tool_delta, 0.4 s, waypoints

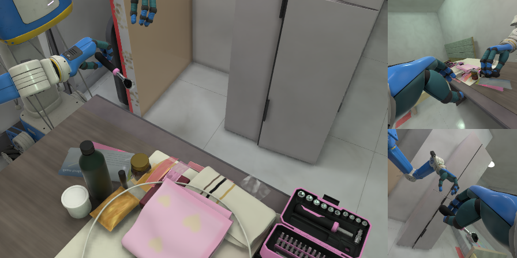R -248 636 814, 37 75 55, 60 -65 48, 15, tips 16 31 124, 22 61 125, 5 61 125. L -158 596 943, -20 79 -57, -58 37 72, 43, tips 15 -18 124, 21 -76 125, 4 -76 125. Base. Camera 837, 0 75 66, 100 0 0

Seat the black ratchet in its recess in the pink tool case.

R501516483469503511485t502530488i498481492m500487493 L513480512513526518501t500501500i500499500m500500500
